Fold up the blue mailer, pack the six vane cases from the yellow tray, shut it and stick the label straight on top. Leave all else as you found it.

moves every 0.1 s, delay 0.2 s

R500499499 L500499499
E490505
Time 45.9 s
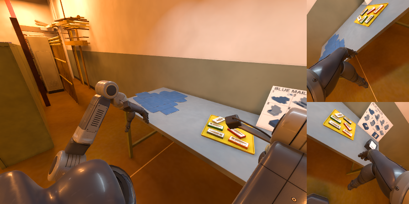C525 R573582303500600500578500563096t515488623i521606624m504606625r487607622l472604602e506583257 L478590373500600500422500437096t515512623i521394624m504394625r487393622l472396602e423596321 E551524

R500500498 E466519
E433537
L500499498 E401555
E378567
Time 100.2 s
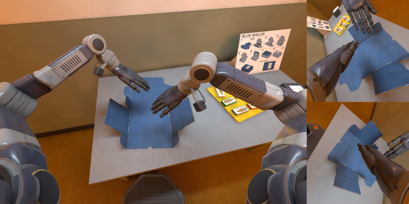C553 R523612320522596514403522504029t555604574i527644597m504653602r482645598l461618591e608578286 L466612351486599496401486495029t556396574i526356597m504347602r483355597l460379588e397569297 E500553

hold
hold
hold
hold
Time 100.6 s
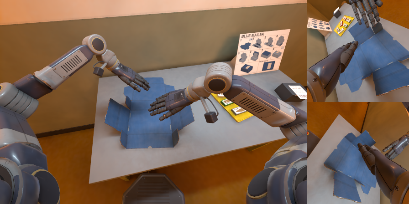C553 R522612318513598517401513503029t555604574i527644597m504653602r482645598l461620589e609581284 L466612352486599497401486494029t556396574i526356597m504347602r483355597l460379588e398569298 E500553

L500498497
R500500498 L500498497
hold
hold
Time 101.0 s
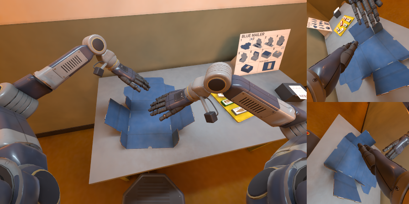C553 R522612318513598517401513503029t555604574i527644597m504653602r482645598l460620589e609581284 L466612352486599497401486494029t556396574i526356597m504347602r483355597l460379588e397569298 E500553

Ll500497497
Lt507505503i500503504m500501502
Lt521527517i498510511m500510510r500504504l500498498
Lt518556535i496525521m500520516r502513512l503504505
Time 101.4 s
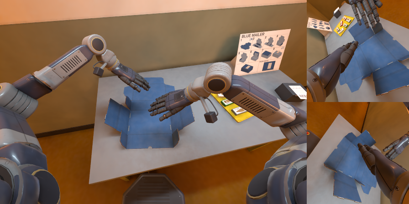C553 R522612318513598517401513503029t555604574i527644597m504653602r482645598l460620589e609581284 L466612351486599497401486494030t557397575i526357597m504347602r483355597l460377586e397569298 E500553

Lt489582545i495533523m500533519r504528520l507511512
Lt443590533m500529513l509513513
Lt444564516i498515507m500526507r503522511l508514511
Lt466534501r501514506
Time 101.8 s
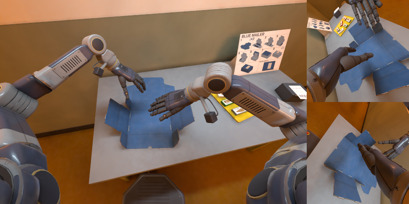C553 R522612318513598517401513503029t555604574i527644597m504653602r482645598l460620589e609581284 L466612351486599497401486495078t555478623i522389622m504379623r486379616l467386595e397569298 E500553

Lt491513497
Lt494504498l501500500
Rt507495502i500497504m500499501 Lr500501500
Rt522473517i498488513m500491509r501496504l500503497
